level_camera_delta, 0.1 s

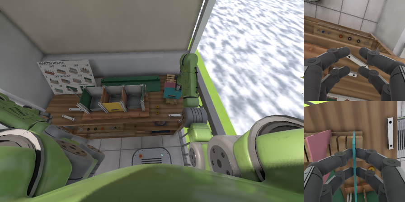R 206 621 469, 2 100 0, -11 0 -99, 0, tips 18 -7 145, 18 7 146, -18 7 146, -18 -6 146. L -654 608 200, 0 100 0, -96 0 -29, 13, tips 19 14 146, 18 -15 146, -18 -14 146, -18 15 147. Base. Camera 824, 0 86 50, 100 0 0

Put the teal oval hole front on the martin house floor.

R497488499500499500500t500521487i500468479m500467478r500533478 L500500500500500500501t500500500i500500500m500500500r500500499 B500500500
